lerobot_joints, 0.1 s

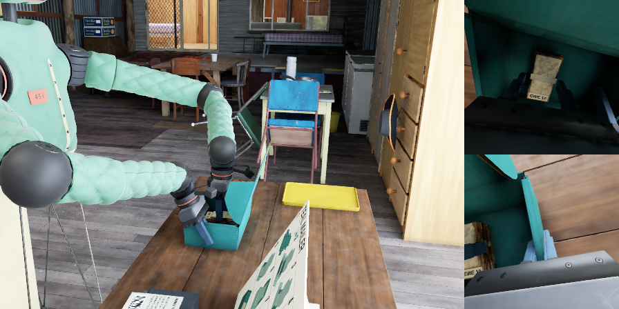R joints 80 38 -109 118 -139 71 -88, 696 -77 28, 47 1 -88, 4 -100 0, 9. L joints 73 36 -92 108 72 -83 76, 696 68 48, 0 0 -100, 4 -100 0, 62. Torso joints 723. Base. Camera 1018 -1161 646, -22 93 -30, 97 23 1
{"right_j1.pos": 80.0, "right_j2.pos": 37.7, "right_j3.pos": -109.0, "right_j4.pos": 117.8, "right_j5.pos": -139.4, "right_j6.pos": 70.9, "right_j7.pos": -87.9, "right_grip.pos": 8, "left_j1.pos": 72.7, "left_j2.pos": 35.9, "left_j3.pos": -91.9, "left_j4.pos": 107.7, "left_j5.pos": 72.5, "left_j6.pos": -83.0, "left_j7.pos": 75.5, "left_grip.pos": 56, "t1.pos": 723.4, "forward.pos": 0.0, "left.pos": 0.0, "turn_left.pos": 0.0}

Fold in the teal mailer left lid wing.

{"right_j1.pos": 79.9, "right_j2.pos": 37.6, "right_j3.pos": -109.1, "right_j4.pos": 117.8, "right_j5.pos": -139.6, "right_j6.pos": 70.8, "right_j7.pos": -87.9, "right_grip.pos": 0, "left_j1.pos": 74.7, "left_j2.pos": 36.9, "left_j3.pos": -89.9, "left_j4.pos": 109.9, "left_j5.pos": 74.3, "left_j6.pos": -85.0, "left_j7.pos": 75.0, "left_grip.pos": 56, "t1.pos": 723.2, "forward.pos": 0.0, "left.pos": 0.0, "turn_left.pos": 0.0}
